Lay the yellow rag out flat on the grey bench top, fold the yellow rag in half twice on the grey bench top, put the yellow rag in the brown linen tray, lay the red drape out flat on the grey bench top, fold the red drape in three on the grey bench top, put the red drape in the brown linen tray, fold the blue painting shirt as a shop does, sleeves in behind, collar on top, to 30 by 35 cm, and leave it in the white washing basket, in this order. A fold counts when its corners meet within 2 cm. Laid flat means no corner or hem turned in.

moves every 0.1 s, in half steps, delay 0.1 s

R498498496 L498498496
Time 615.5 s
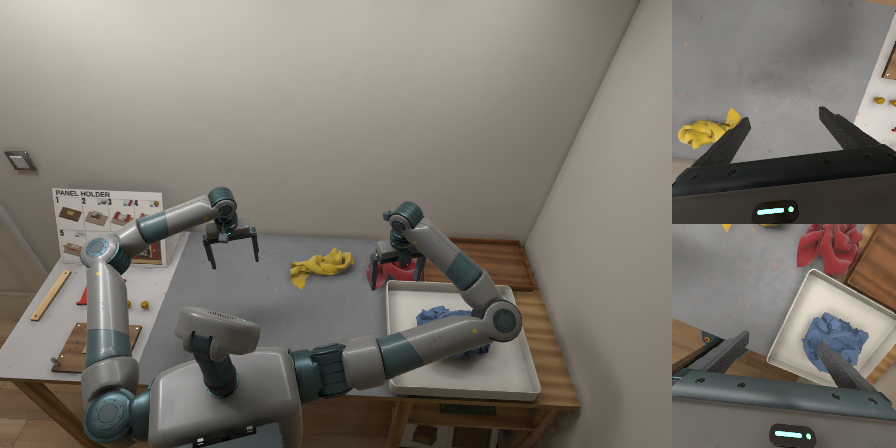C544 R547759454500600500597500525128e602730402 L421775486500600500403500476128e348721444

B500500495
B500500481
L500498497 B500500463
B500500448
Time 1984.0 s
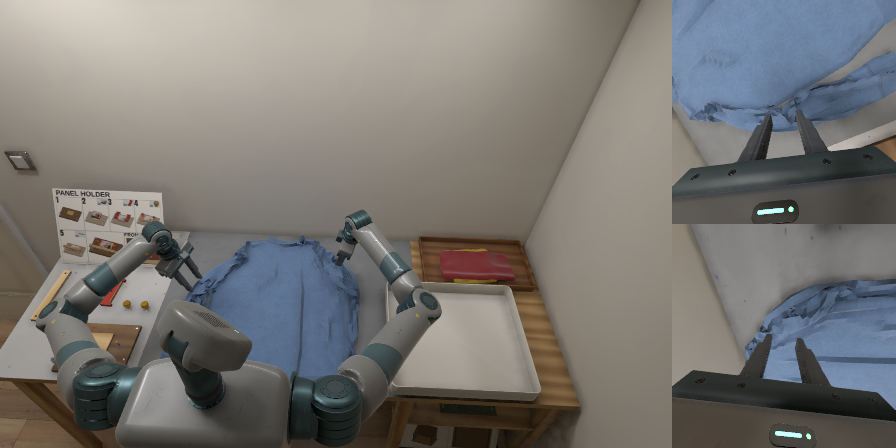C544 R510804514481595525475520405044e563754423 L381805487521597506462514409044e313761420

R538498416494458492500
R537500412494456492500
R534500412495456493500
R531500409495456493500
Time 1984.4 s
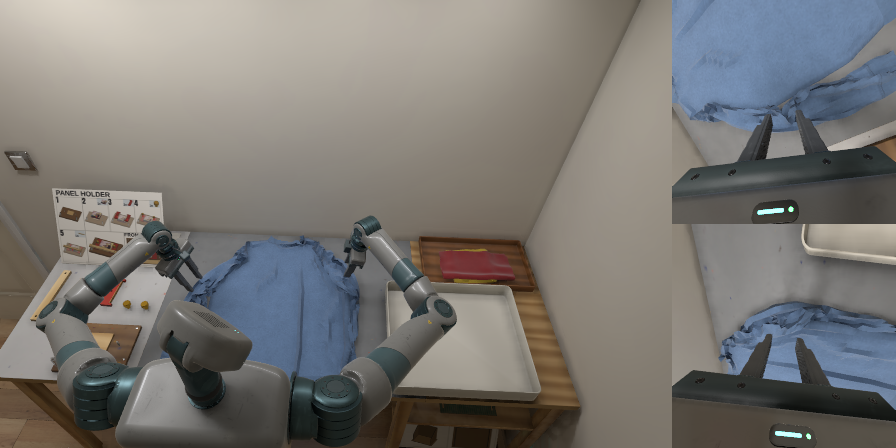C544 R516803500480596518500518402044e572752416 L381805487521597506462514409044e313761420

R528502409494456495500
R527500405496456496500
R525500407496458496500
R520502421497464497500
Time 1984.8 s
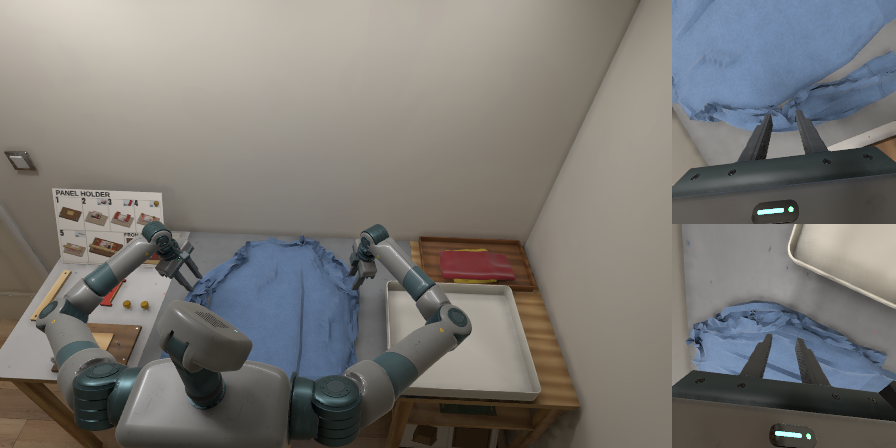C544 R520804488480597512521516404044e578752410 L381805487521598506462514409044e313761420

R514504443499474499500
R506502467
hold
hold
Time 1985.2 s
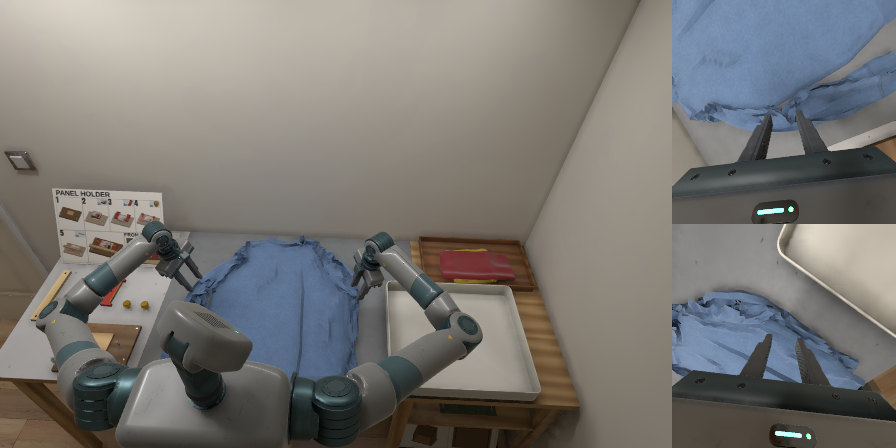C544 R522804479479597508535515408044e584751404 L381805487521598506462514409044e313761420

hold
R500498497
hold
R499500499
R497500500
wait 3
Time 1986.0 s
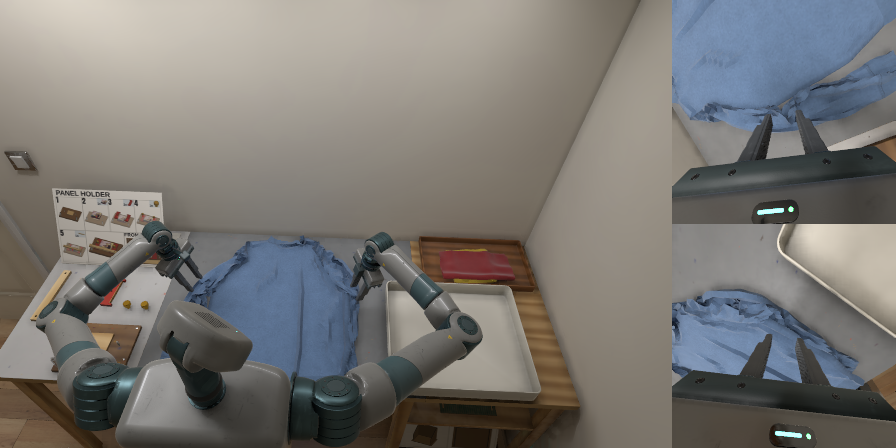C544 R522805479479597508535515408044e584751404 L381805487521598506462514409044e313761420

B499500500
B491499500
B476497500
B461496500
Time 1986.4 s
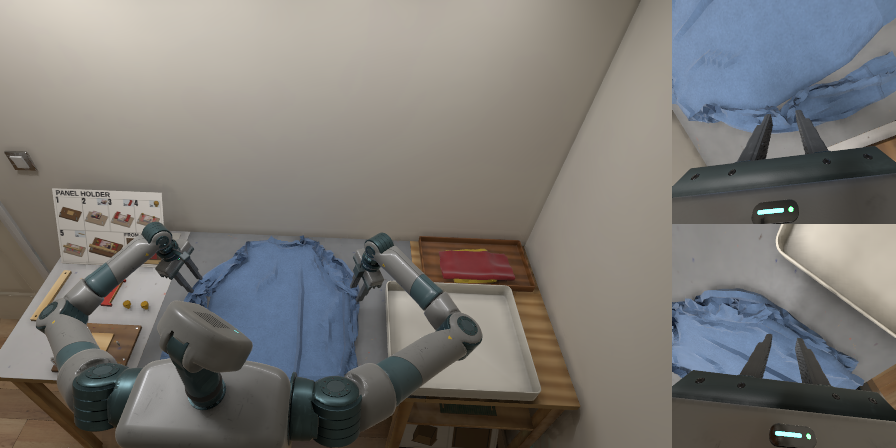C544 R522806476479598507535514407044e584751400 L381806484521598505462513409044e313760415

B451495501
B448495501
B452495500
B463496500
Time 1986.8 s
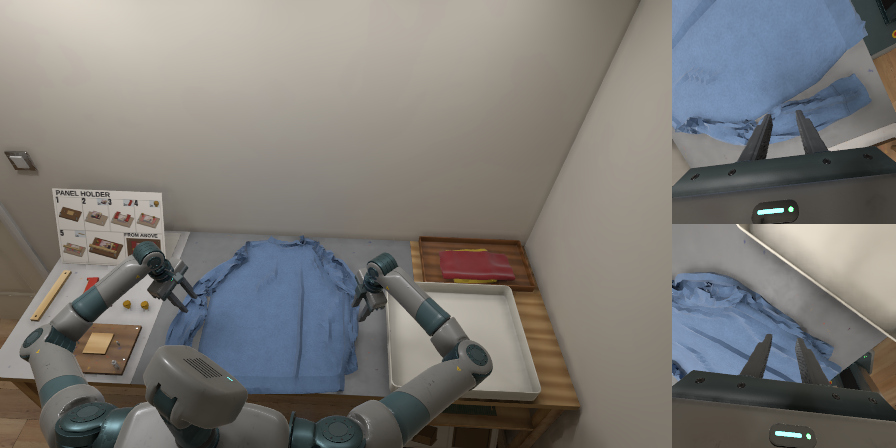C544 R523804452479597509535516408044e585751378 L381804460521597507462515409044e314760394

B478497500
hold
hold
hold
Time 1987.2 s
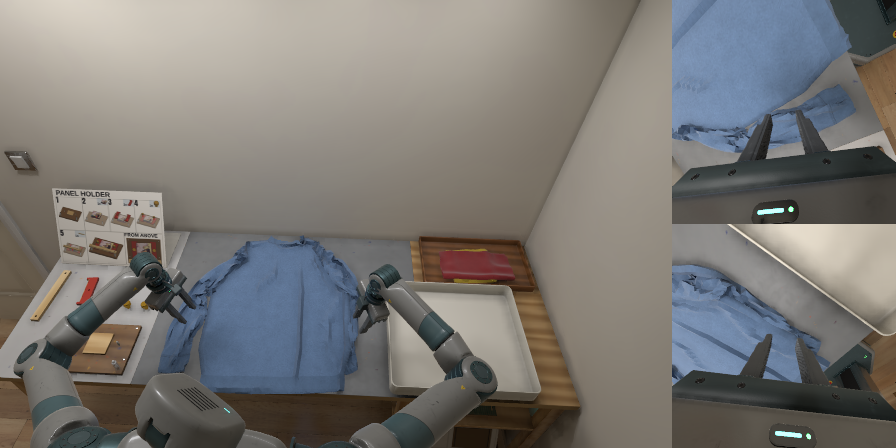C544 R523805448479597508535515408044e585751373 L382806456521598506462514409044e315761389

hold
R501492490
hold
hold
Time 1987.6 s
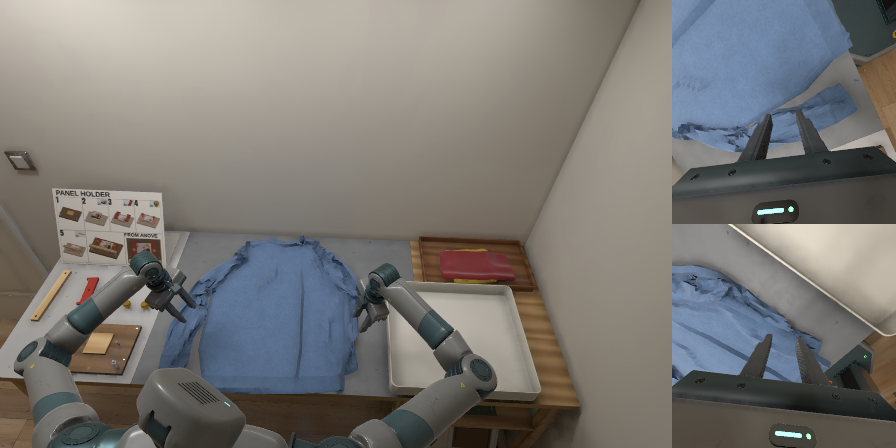C544 R523804447479597508535515408044e585751373 L382805455521598506462514409044e314760389

hold
hold
hold
hold
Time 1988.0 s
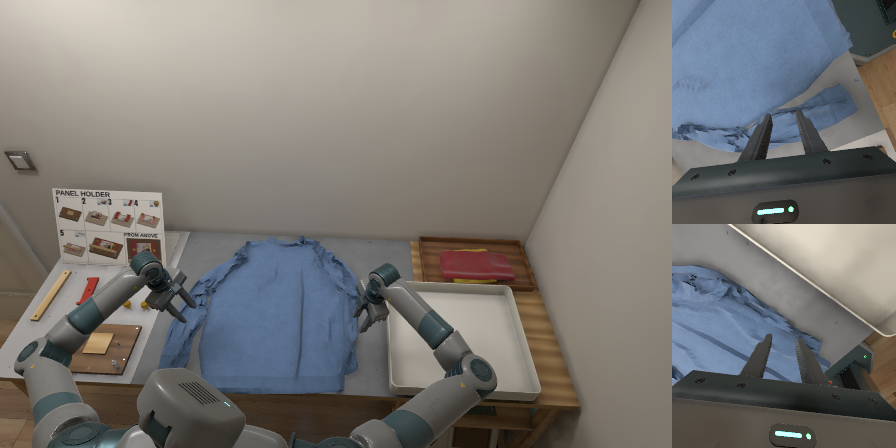C544 R523805448479597508535515408044e585751373 L382805456521598506462514409044e314761389

R498498493501494499503 L495498493501506501500
R497500489503488497500 L491502489503512503500
R492504482504478496495 L483504480504524504500
R490508475504470493500 L476506473505532507500
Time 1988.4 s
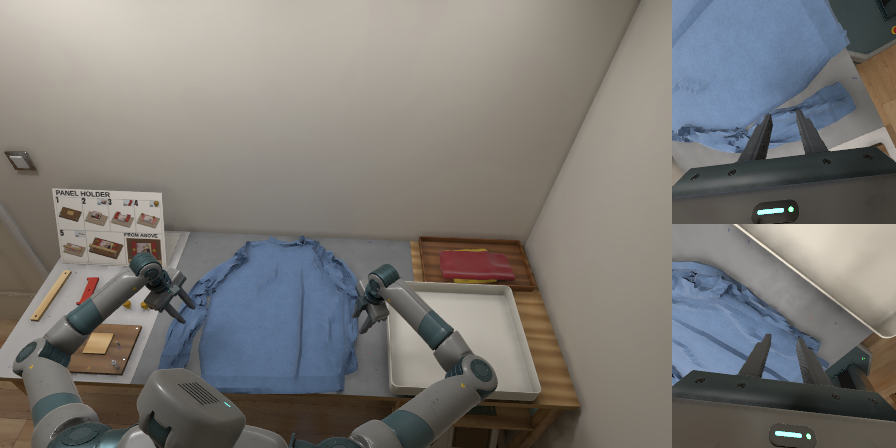C544 R523805447480598508539515409047e585751373 L381806455521598506458514410044e314760388

R489510471505464491500 L473508467506538508500
R490512469505462491500 L471510466506542508500
R491514468505460491500 L474514466506542508500
R491514468504460490500 L476516464506542508500
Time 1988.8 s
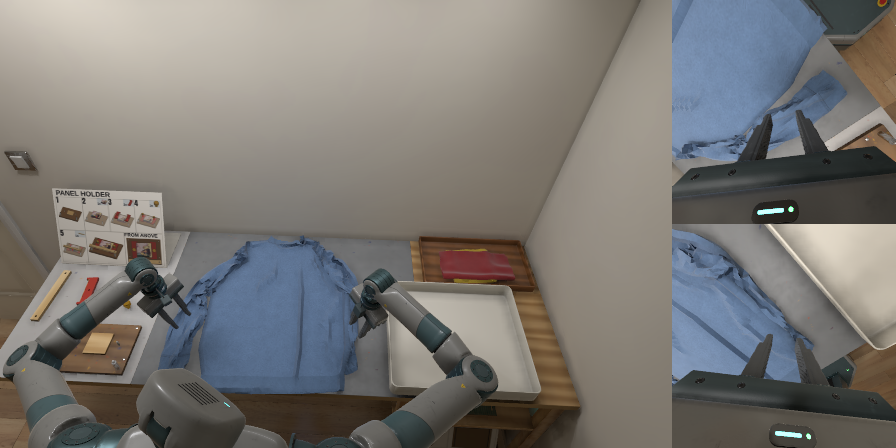C544 R521807442483598507559516421042e586751372 L377807450517598505437515424044e309759384

R491514468504460490500 L476516464505542510500
R491514468502462491500 L477516466503542508500
R493516466502462491500 L478516464503542508500
R496516466502462491500 L481518464503542508500
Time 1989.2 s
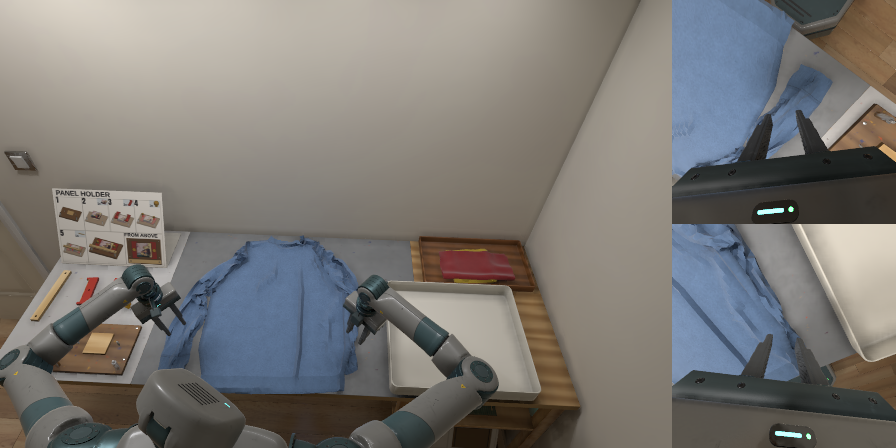C544 R519810437487599506576514436042e586752372 L373810444514599504420514441044e306758380

R497516468502460491500 L481518464503542508500
R498516466501460493500 L481518464502542507500
R497520468501460493500 L484518461502542507500
R497524468500460492500 L485520460500542508500
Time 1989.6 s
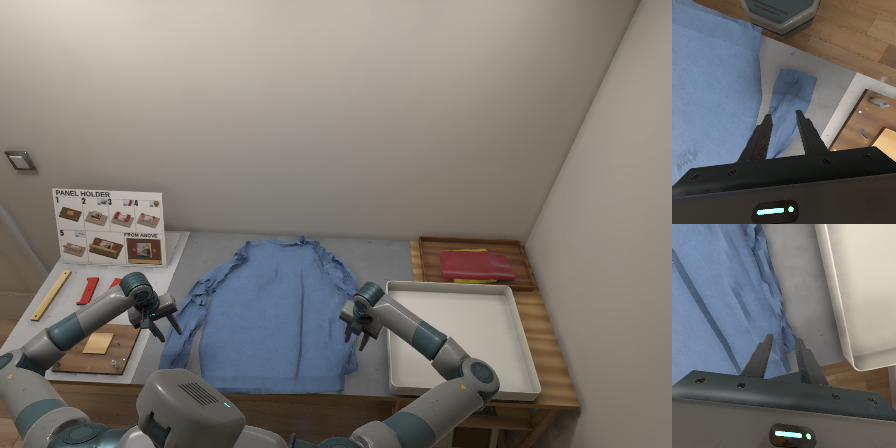C544 R519812433490599504587511452042e587752371 L370813439511599503409511459044e303757378

R497526468500460492500 L485520460500542508500
R499528469498460493500 L487522461500544508500
R500528470498462493500 L485524460499544507500
R499526472498462493500 L487524461499542507500
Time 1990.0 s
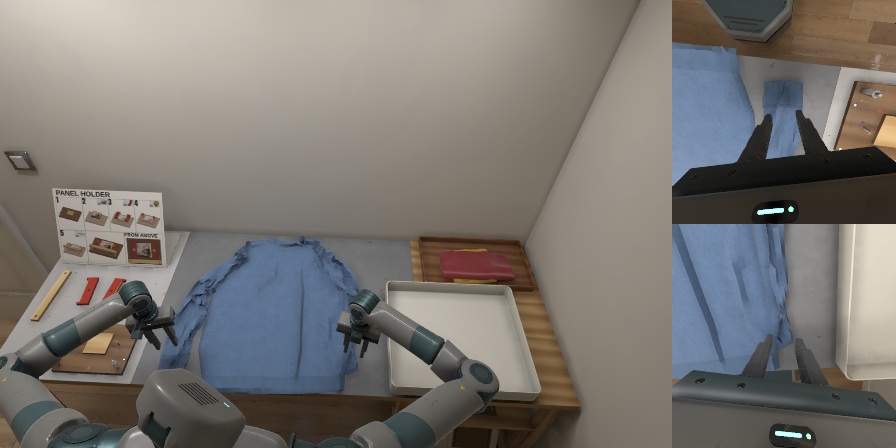C544 R519817428494600502596507473042e587753370 L368817433507600502402507482044e301757375

R499522475498470496500 L488520465499534504500
R498516482498478496500 L493516472499524504500
hold
hold
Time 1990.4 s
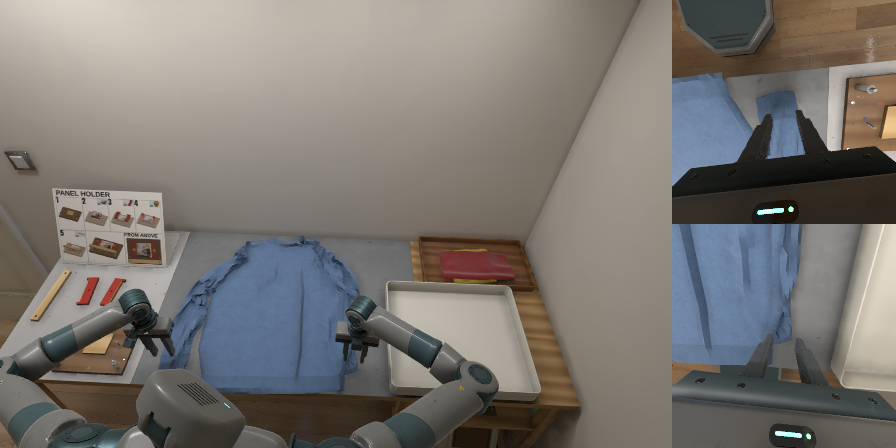C544 R518821424497600500599503490042e586754370 L366821428504600500400504501044e299757372

R500500497500498500500 L500500497500502500500
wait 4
L499498499
hold
hold
hold
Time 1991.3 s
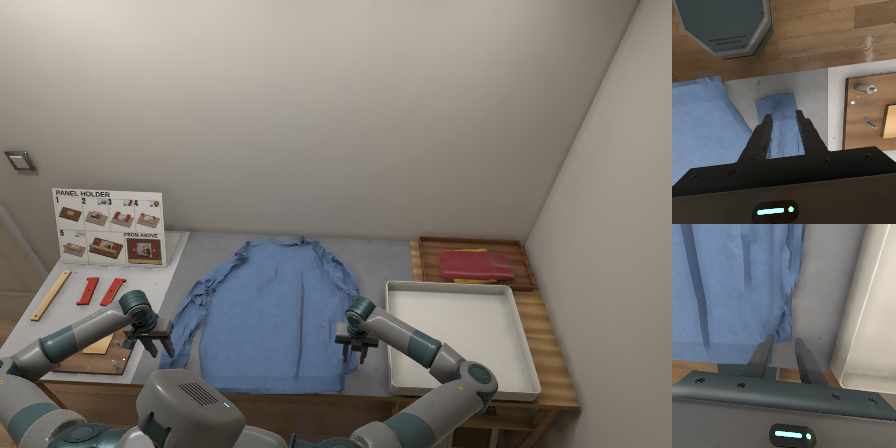C544 R518821424497600500599503491042e586754370 L366821428504600500400504502044e299757372

R501504499 L498504496
R501510499500498500500 L500512494
R501518496 L498522493501502501500
R501524496500496500500 L500528492
R501528499 L500532492501504501500
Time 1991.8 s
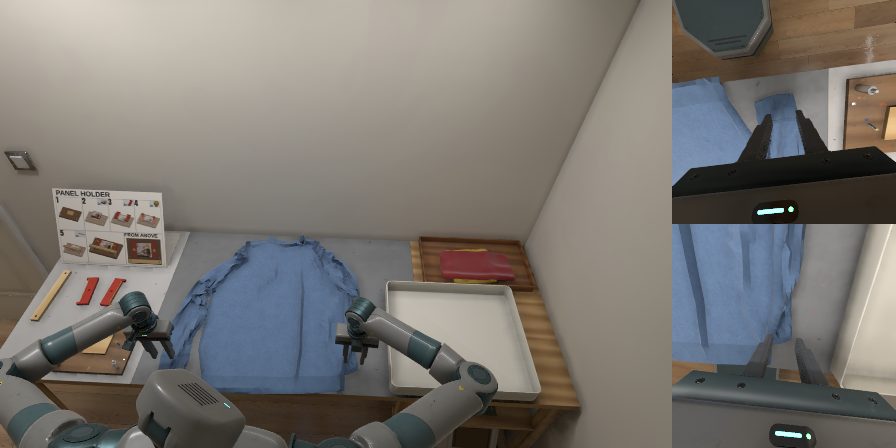C544 R518822424497600500600503491042e586755370 L366822427504600500400504502044e299757371

R503530500500496500500 L501534490
R503532500501496501500 L502534491500504500500
R503532497 L502532491
R503526497 L502526491499502501500
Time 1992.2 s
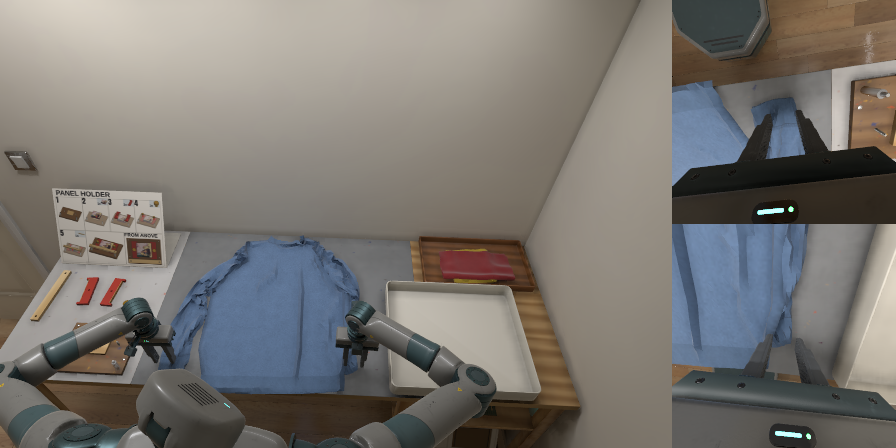C544 R519827424496600500600503493042e586757369 L366828426503600500400503504044e299759370

R503518497501498499500 L501518493
R501510499 L501510496501502501500
hold
hold
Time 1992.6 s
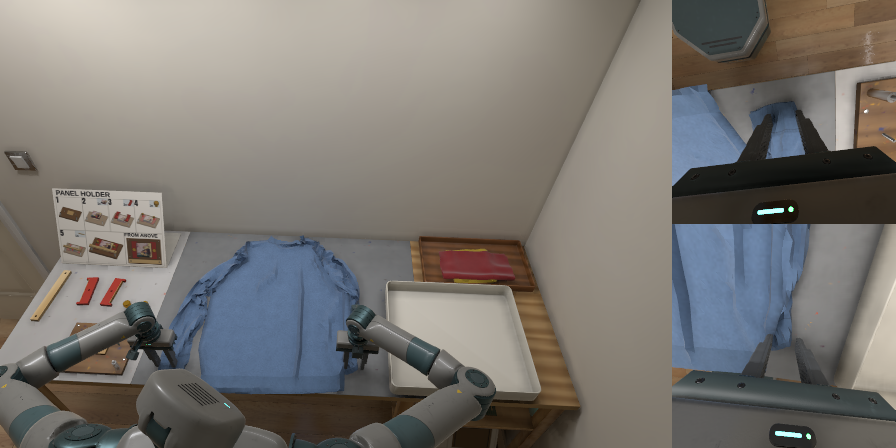C544 R519831424497600500600503495042e586759368 L366832425502600500400502505044e299761370

L500498497500500500500
hold
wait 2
R501500499 L501502499
R501504499 L501504499
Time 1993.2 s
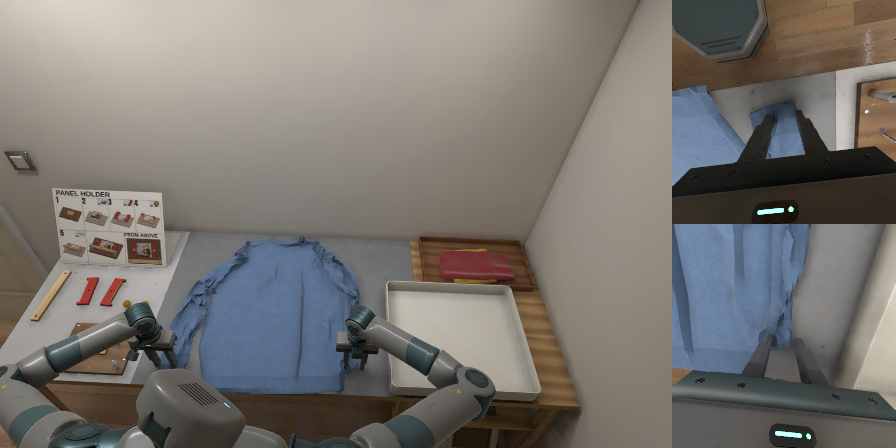C544 R519832424497600500600503495042e586759368 L366832425502600500400502506044e299761370

R501506499 L501506499
R500504497
hold
R500500497
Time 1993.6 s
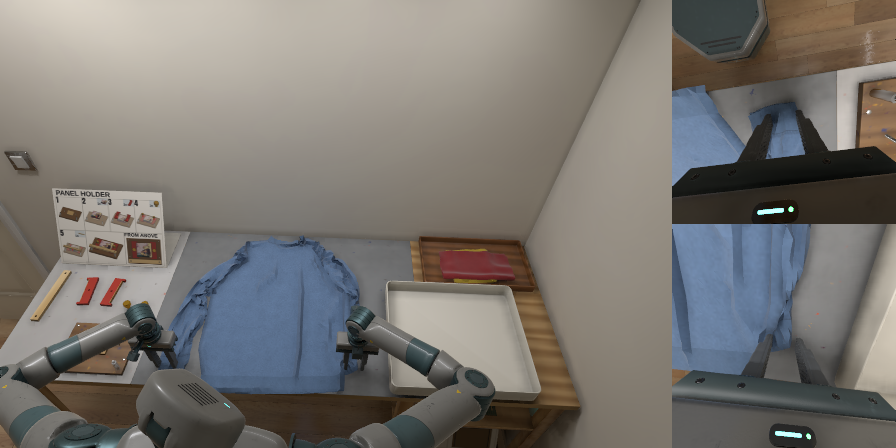C544 R519833424497600500600503495042e586759368 L366833425502600500400502506044e300761370

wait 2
R501498499500500500488 L500500497500500500490
L500502497500500500490
L500504497500500500490
R499500499 L499504499500500500496
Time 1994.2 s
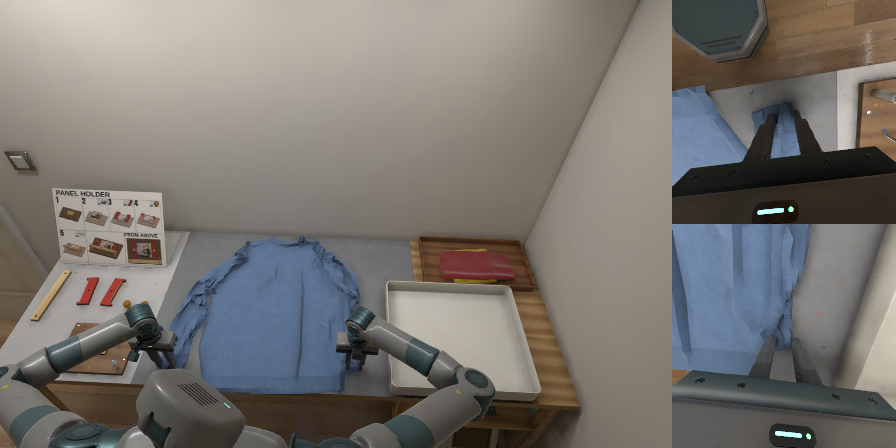C544 R519833424497600500600503495030e586759368 L366833425503600500400503506034e300761370

R499502499
R499506499 L500504497
hold
R500506497
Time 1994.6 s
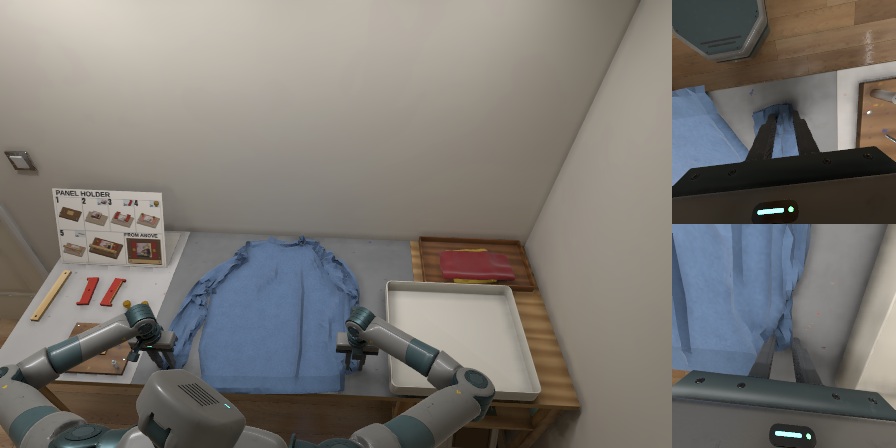C544 R519833424497600500600503495030e585759368 L366833425503600500400503506030e300761370

hold
hold
hold
R501504499500500500490 L500504497500500500490
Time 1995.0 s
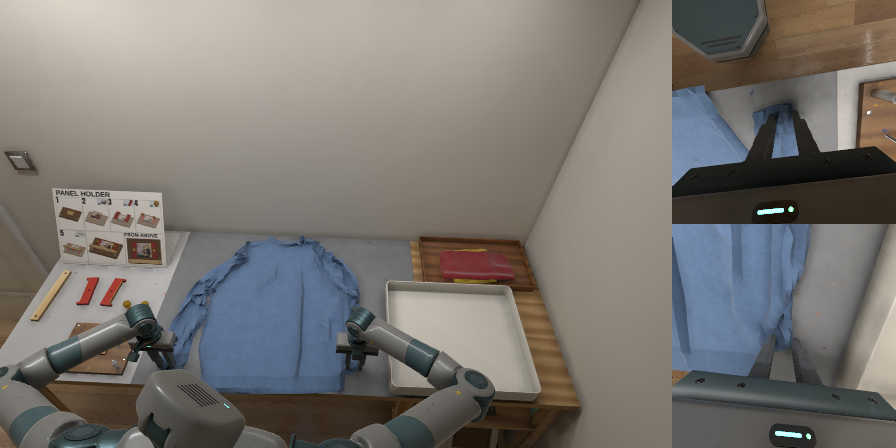C544 R519833424496600501600504495030e586759368 L366833425503600500400502506030e300761370

R501504499500500500490 L500504497500500500490
R501504499499500499497
L499502499500500500497
hold
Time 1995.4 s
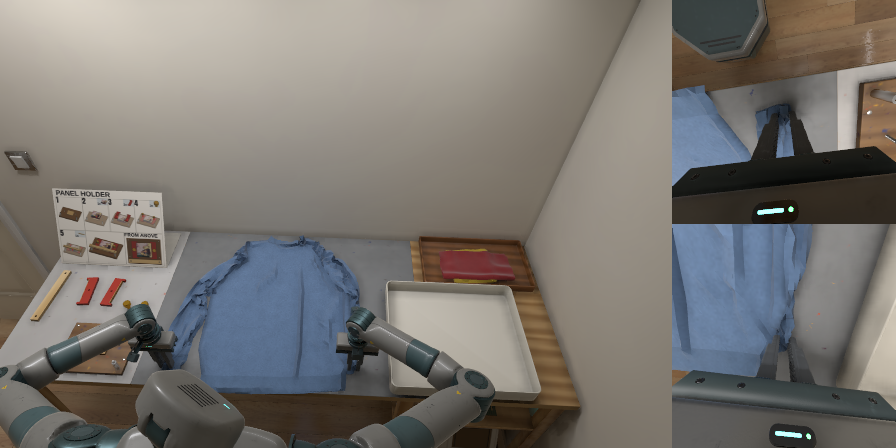C544 R519833424496600501600504495017e586759368 L366833425503600501400503506020e300761370

L500504497
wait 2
R501502499500500500492 L500504497499500501491
hold
R503504497
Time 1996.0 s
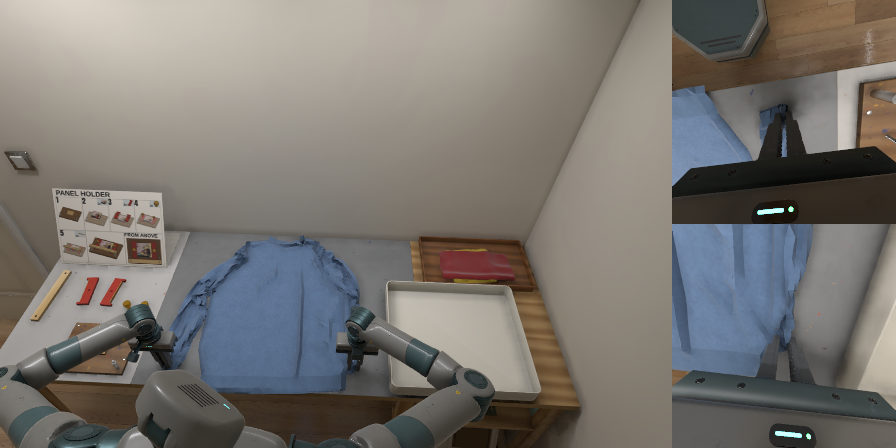C544 R519833424496600500600504495008e585759368 L366833425503600500400503506008e300761370

L499502499500500500500
hold
hold
hold
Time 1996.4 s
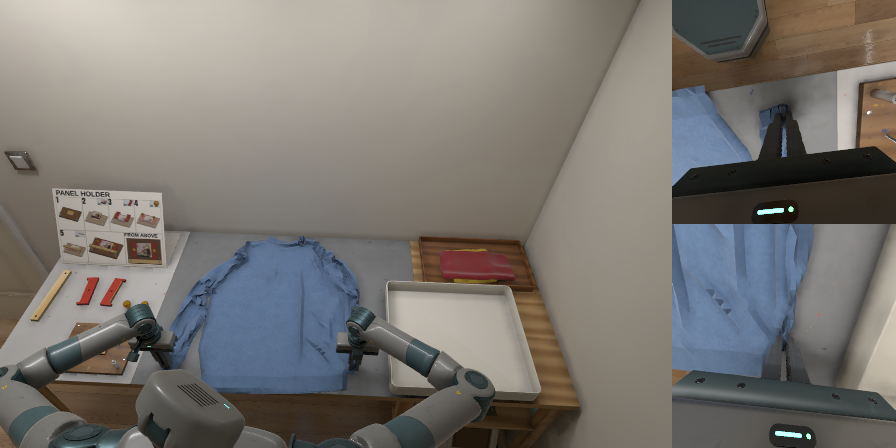C544 R519833424496600501600504495008e586759368 L366833425503600500400503506008e300761370

hold
R503504497499500499495 L500502497500500500495
hold
hold
hold
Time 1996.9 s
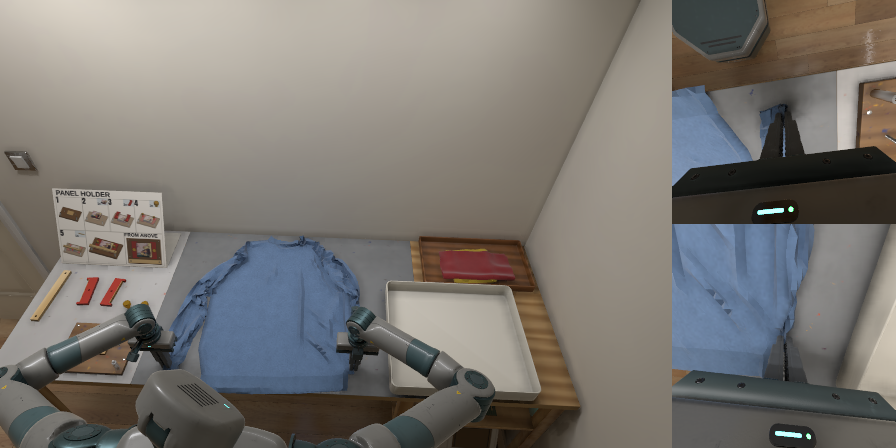C544 R519833424496600500600504495004e586759368 L366833425503600500400503506005e299761370

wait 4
R506498497 L500496497
R511492497 L499486499
R518480495 L499470499
R521466495 L501456499
R522454493 L503448497
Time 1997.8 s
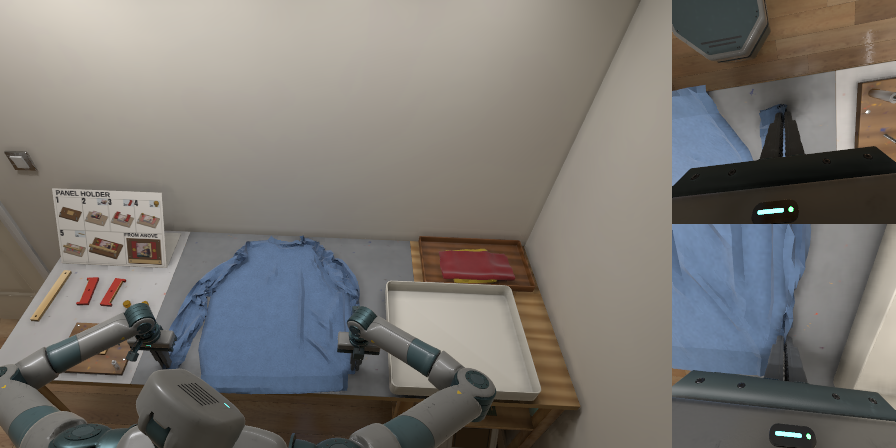C544 R521832424496600500600504495004e587758367 L366831425503600500400503506005e299760370

R521450495 L506448497500500503500
R520448496 L508448497
R517448496500500503500 L513450498499500504500
R517446494 L515450498499500504500
